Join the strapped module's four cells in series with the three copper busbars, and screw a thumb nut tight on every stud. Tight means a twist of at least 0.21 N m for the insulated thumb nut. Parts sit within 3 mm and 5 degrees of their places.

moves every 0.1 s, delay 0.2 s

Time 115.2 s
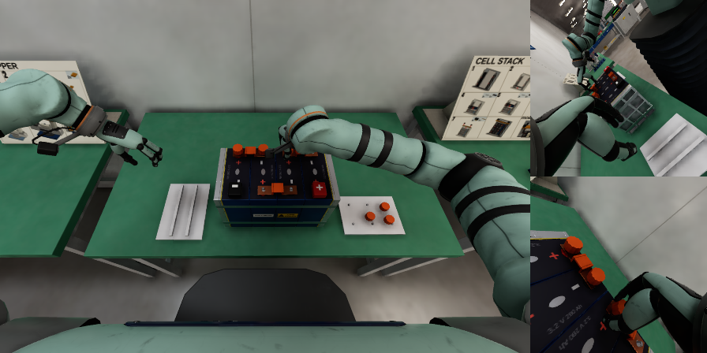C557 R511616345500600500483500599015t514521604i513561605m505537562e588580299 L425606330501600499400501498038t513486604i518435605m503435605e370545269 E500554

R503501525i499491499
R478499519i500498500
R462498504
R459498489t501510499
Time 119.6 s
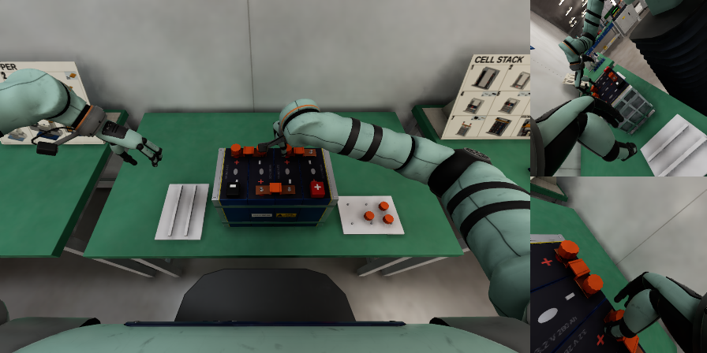C557 R508616347500600500483500598020t510515605i513560606m505537562e583579301 L424605330500600500400500498038t513486604i518435605m503435605e369545269 E500554

R537500509
R535502525t499500500
R520502533i490496499
R493502526i493492498
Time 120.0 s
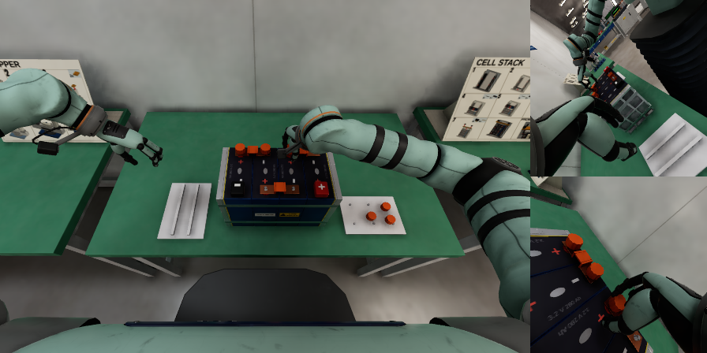C557 R518616346498600499480500598020t513518605i523566607m505537562e595579298 L426606330501600500400501498038t513486604i518435605m503435605e372545270 E500554

R470500508i499498500
R460499489
R471497476t505511499i501501500
R489496470t514513501
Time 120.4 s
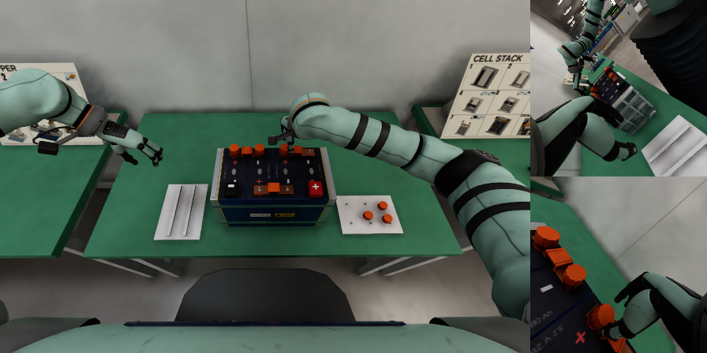C557 R512617354499600499483501598026t508510605i512559605m505537562e583578301 L424605330500600500400500498038t513486604i518435605m503435605e367545270 E500554

R518497480t505505500
R538497494500499500500t501500500e533493487
R538499513500493500500
R532501530500487499500t499498500i496496500
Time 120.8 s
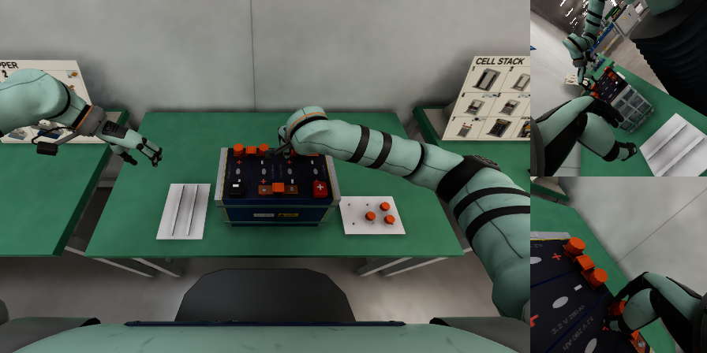C557 R513616344499600500482500598016t513521604i515562605m505537562e588581299 L425606330501600500400501498038t513486604i518435605m503435605e370545269 E500554

R510500529500484500500i494491499
R480498517500483500500i498496499
R472498498501482500500i499499500
R478497485501481500500t499513499
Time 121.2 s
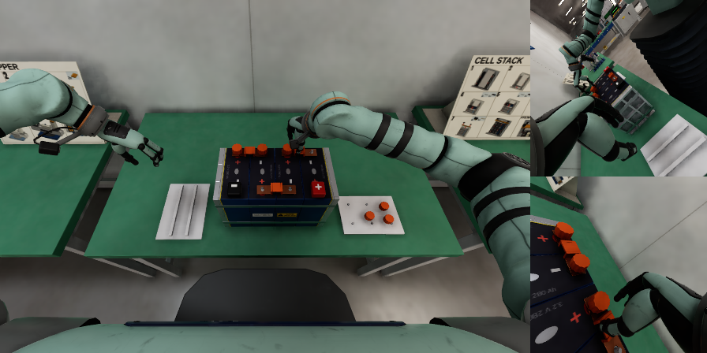C557 R517617354499600499462501592026t513509605i514560605m505537562e593577298 L424605330500600500400500498038t513486604i518435605m503435605e368545270 E500554

R494498486500481500500t501512499i500501500
R506498494500483501500t505512499
R508498498500490501500t505511499
R505498500
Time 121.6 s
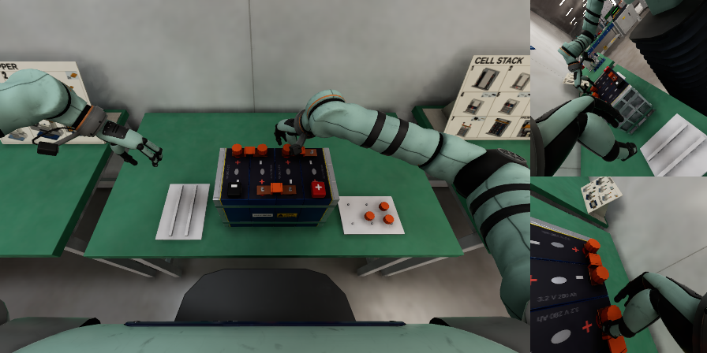C557 R513617350501600499438501578021t510515605i513560605m505537562e592576299 L424606330500600500400500498038t513486604i518435605m503435605e369545269 E500554

hold
hold
R500499500t498503499i499498500
R500500499t498500500i500496500
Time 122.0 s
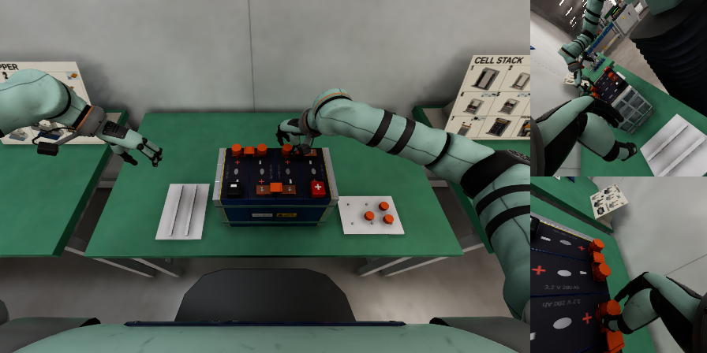C557 R514617350500600499434501575016t515520605i513561605m505537562e594575298 L424605330500600500400500498038t513486604i518435605m503435605e369545270 E500554

R501500499
R501500499t498500500i500496500
R501500499500502500500i500496500
R501500499500503500500t500512497i501490497m500500499
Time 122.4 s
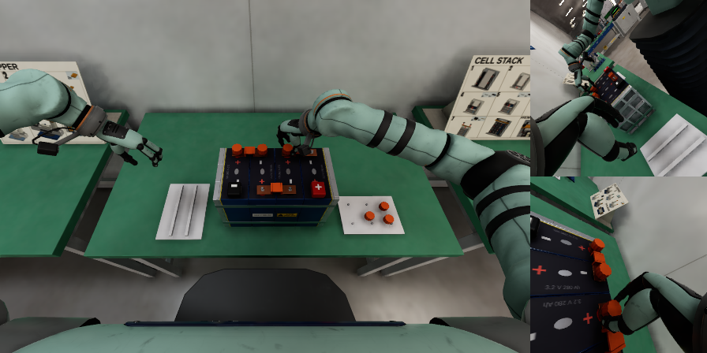C557 R514617350500600499434501575016t514519605i513558605m505537562e594575298 L424605330500600500400500498038t513486604i518435605m503435605e369545269 E500554

R501499499500504500500t502525492i503479492m500500497
R501499499500505500500t504533486i505471486
R501499499501509500500m500500497
R501498499501514500500t505532487i505471487m500500497
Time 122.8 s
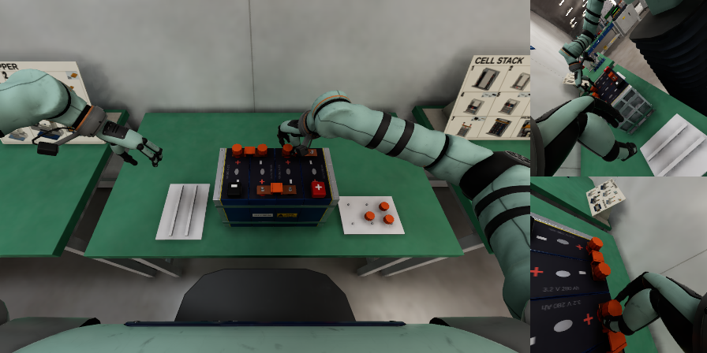C557 R514617350500600499438501578012t512521604i513555605m505537561e594576298 L424605330500600500400500498038t513486604i518435605m503435605e369545269 E500554

R500498499500518500500i505471486
R500499499500520500500i504471486m500500497
R501499499500519500500t508532486
R501499499500518500500
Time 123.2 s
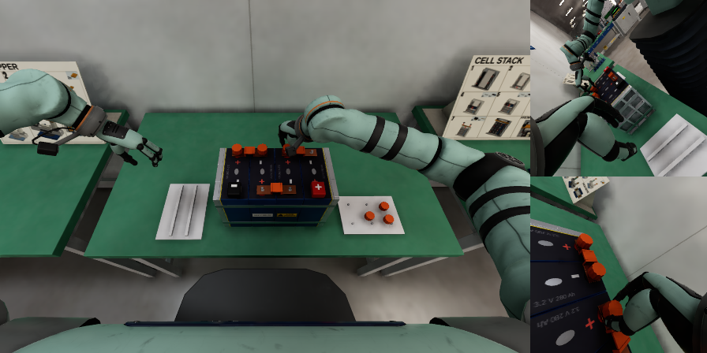C557 R513617349500600499457500590012t509521604i514555605m505537557e592577298 L424605330500600500400500498038t513486604i518435605m503435605e369545269 E500554

R501499499500517500500t512532486m500500498
R501499499500515500500
R502499499500510500500t515532486m500500498
R502498499500507500500
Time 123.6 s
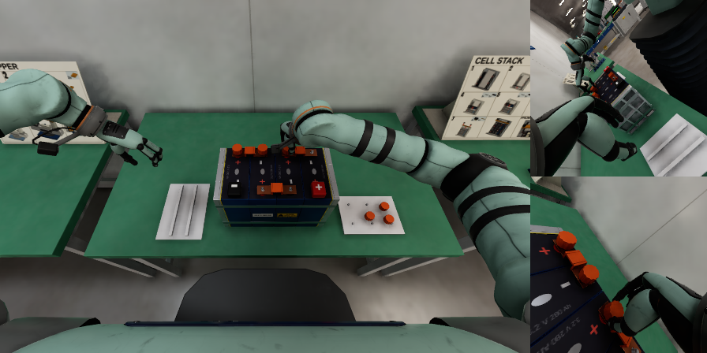C557 R513617349499600499481500598010t505522603i515554605m505537555e588579299 L424605330500600500400500498038t513486604i518435605m503435605e369545269 E500554

R501498499500500500500t518532486m500501499
hold
Rt519533486m500501499
R500499498500500500500
